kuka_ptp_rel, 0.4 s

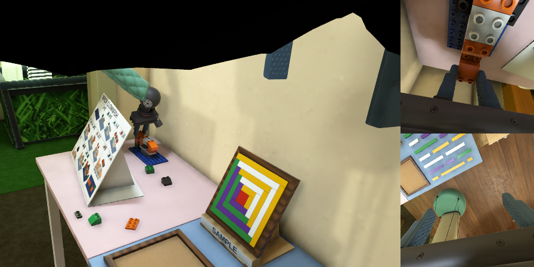R joints 65 71 -42 122 -84 115 -132, 599 -433 618, 0 0 -100, 0 -100 0, 110. L joints 77 62 -120 71 71 -63 -51, 708 777 82, -12 42 -90, -96 -27 0, 30. Torso joints 887. Base. Camera 423 -633 672, 35 86 -38, 93 -35 6

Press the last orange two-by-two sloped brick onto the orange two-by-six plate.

R: PTP_REL {A1 0.03, A2 -0.12, A3 -0.05, A4 -0.11, A5 -0.06, A6 0.06, A7 -0.01}
L: PTP_REL {A1 -0.76, A2 -0.52, A3 0.15, A4 -0.93, A5 0.21, A6 0.55, A7 -0.17}
L: GRIP(20.6)
